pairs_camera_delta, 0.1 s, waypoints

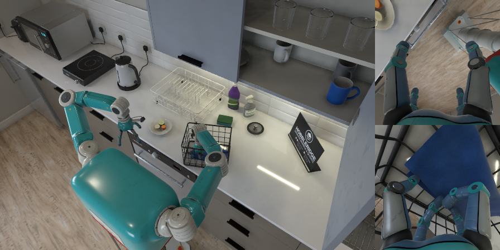R 83 188 1591, 10 74 67, 96 12 -27, 90, tips 0 -52 123, 20 0 91, 0 52 123, 9 0 108. L -304 55 1444, 6 67 74, 78 43 -46, 126, tips 0 73 123, 73 0 123, 0 -73 123, -73 0 123. Camera 1326, -6 -67 -74

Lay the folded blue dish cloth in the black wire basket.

R: position x=+1 y=+1 z=+0 rotation rx=+0.3 ry=+0.3 rz=+0.2 grip=+2 thumb thumb_x=+0 thumb_y=+0 thumb_z=+0 index index_x=+0 index_y=+0 index_z=+0 middle middle_x=+0 middle_y=+2 middle_z=+0 ring ring_x=+0 ring_y=+0 ring_z=+0 | L: position x=+0 y=-1 z=+0
